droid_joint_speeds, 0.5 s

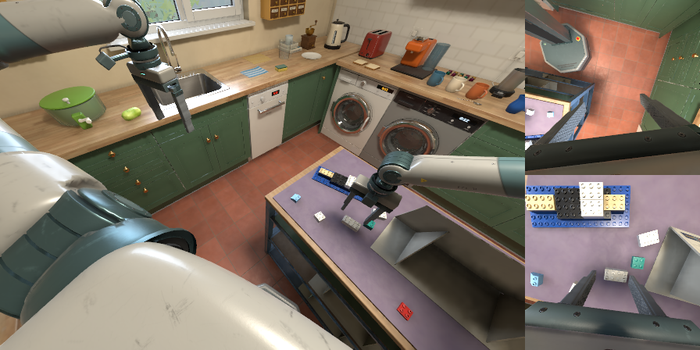R joints 97 24 -122 106 -92 60 92, 557 -103 938, 1 0 -100, -19 -98 0, 76. L joints 13 105 -4 117 107 -92 25, 400 544 1204, 0 0 -100, 0 100 0, 128. Torso joints 817. Base. Camera 120 42 1537, 54 32 -78, 51 -86 0

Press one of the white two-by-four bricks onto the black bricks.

[-0.01, 0.02, -0.01, 0.03, -0.03, -0.01, 0.02, 0.40, 0.00, 0.00, 0.00, 0.00, 0.00, 0.00, 0.00, 0.00, 0.000, 0.000, 0.000, 0.000]
